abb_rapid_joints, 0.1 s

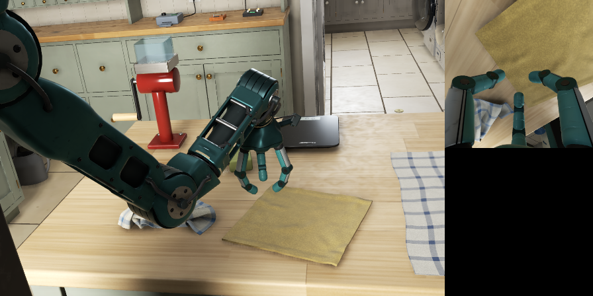R joints 32 30 88 26 -88 143, 530 -226 953, 0 0 -100, -98 -20 0, 43, tips 0 -34 152, 24 14 153, -23 14 152. Torso joints 731. Camera -380 -378 1466, 88 23 -41, 20 -97 -11
MoveAbsJ [32.1,30.4,88.3,26.2,-87.6,142.6], vmax, fine, tool0;
g_MoveTo 42.6;
Set_thumb [0.0,-34.3,152.3];
Set_index [23.7,13.7,152.5];
Set_middle [-23.5,13.5,152.3];
Set_torso [730.8];

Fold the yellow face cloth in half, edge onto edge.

MoveAbsJ [30.5,27.6,89.7,25.7,-85.9,143.0], vmax, fine, tool0;
g_MoveTo 34.0;
Set_thumb [0.0,-32.3,151.3];
Set_index [18.7,10.7,150.5];
Set_middle [-18.4,10.5,150.3];
